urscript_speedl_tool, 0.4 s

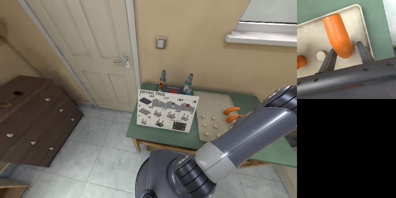R 644 727 240, 40 91 -7, -18 0 -98, 52. Base. Head 10 51. Camera 769, 0 77 63, 100 0 0

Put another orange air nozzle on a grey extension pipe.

speedl(in_tool([-0.006, -0.001, 0.015, 0.00, 0.00, 0.00]), a=5)
rq_move(135)
set_base([0.000, 0.000, 0.000])
set_head([0.00, 0.00])
